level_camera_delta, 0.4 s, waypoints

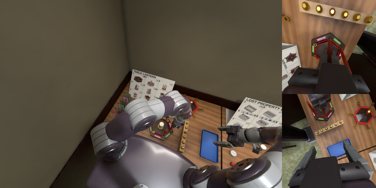R 458 686 185, -33 91 24, 57 0 82, 92. L 253 859 318, -8 100 3, -39 0 -92, 15. Base. Camera 1818, 0 81 58, 100 0 0

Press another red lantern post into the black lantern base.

R500500501499500499500 L499505502500499500513 B500500500
